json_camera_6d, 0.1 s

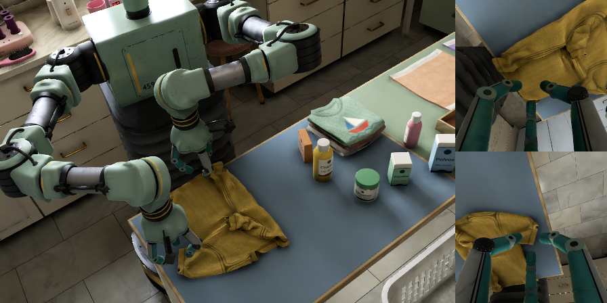R -108 212 952, 16 68 72, -95 -8 29, 33, tips 0 -26 146, 21 12 146, -21 12 146. L -66 38 1079, 16 69 71, 53 54 -65, 36, tips 0 26 147, 22 -13 146, -23 -13 147. Base. Camera 1704, -12 -71 -70
{"right": {"position": [-0.108, 0.212, 0.952], "rotation": [-0.257, 0.732, -0.632, -0.953, -0.081, 0.293], "gripper": 0.033, "thumb": [0.000, -0.026, 0.146], "index": [0.021, 0.012, 0.146], "middle": [-0.021, 0.012, 0.146]}, "left": {"position": [-0.066, 0.038, 1.079], "rotation": [0.831, -0.478, 0.283, 0.534, 0.542, -0.649], "gripper": 0.036, "thumb": [0.000, 0.026, 0.147], "index": [0.022, -0.013, 0.146], "middle": [-0.023, -0.013, 0.147]}, "base": [0.000, 0.000, 0.000]}

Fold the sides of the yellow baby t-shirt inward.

{"right": {"position": [-0.107, 0.217, 0.958], "rotation": [-0.257, 0.731, -0.632, -0.953, -0.081, 0.293], "gripper": 0.036, "thumb": [0.000, -0.026, 0.146], "index": [0.022, 0.013, 0.146], "middle": [-0.022, 0.013, 0.147]}, "left": {"position": [-0.092, 0.056, 1.078], "rotation": [0.742, -0.556, 0.374, 0.651, 0.463, -0.602], "gripper": 0.037, "thumb": [0.000, 0.026, 0.147], "index": [0.022, -0.013, 0.147], "middle": [-0.023, -0.014, 0.147]}, "base": [0.000, 0.000, 0.000]}
